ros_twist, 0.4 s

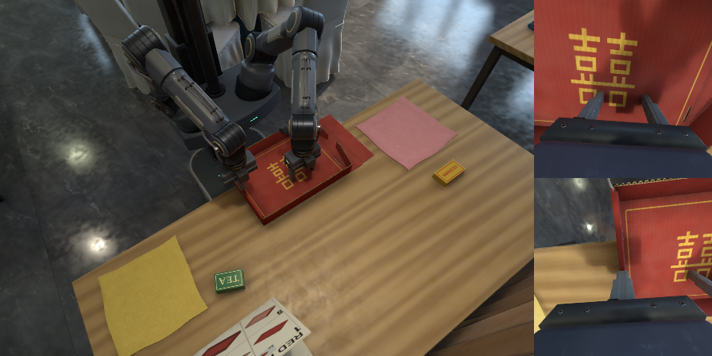R 504 -179 851, 0 0 -100, 3 100 0, 0. L 549 26 795, 0 0 -100, 2 100 0, 69. Base. Camera 1035 -358 1706, -49 25 -83, 56 83 -8

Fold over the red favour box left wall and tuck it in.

right_twist: {linear: {x: 0.000, y: 0.001, z: -0.031}, angular: {x: 0.00, y: 0.00, z: 0.00}}
right_gripper: {position: 0.000}
left_twist: {linear: {x: -0.001, y: 0.000, z: 0.001}, angular: {x: 0.00, y: 0.00, z: 0.00}}
left_gripper: {position: 0.070}
cmd_vel: {linear: {x: 0.000, y: 0.000}, angular: {z: 0.000}}
